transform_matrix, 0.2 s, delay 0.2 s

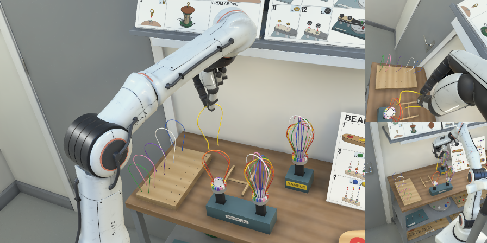R 545 -180 420, 0 0 -100, 80 60 0, 0, tips 22 55 176, 23 76 178, 9 62 99, -14 58 88, -30 57 80. Base. Camera -477 -362 1098, 79 21 -57, 15 -98 -14
matrix: -0.596 0.803 -0.003 0.545 0.803 0.596 -0.004 -0.180 -0.001 -0.005 -1.000 0.420; gripper: 0.000; thumb: 0.022 0.055 0.176; index: 0.023 0.076 0.178; middle: 0.009 0.062 0.099; ring: -0.014 0.058 0.088; little: -0.030 0.057 0.080
base: 0.000 0.000 0.000

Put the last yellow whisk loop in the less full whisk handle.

matrix: -0.600 0.800 -0.010 0.549 0.800 0.600 -0.018 -0.179 -0.008 -0.018 -1.000 0.410; thumb: 0.022 0.057 0.176; index: 0.023 0.073 0.177; middle: 0.009 0.062 0.098; ring: -0.014 0.059 0.086; little: -0.030 0.057 0.078
